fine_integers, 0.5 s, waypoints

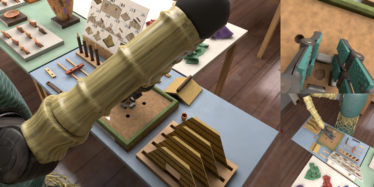R 598 -123 38, 13 60 -79, 98 -21 1, 29. Base. Camera -41 -617 877, 59 37 -72, 53 -85 0
59810,-12278,3848,-20575,-16600,-7083,2908,0,0,0

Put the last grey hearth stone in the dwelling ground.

59810,-12237,3130,-20578,-16596,-7084,2121,-5,0,-4
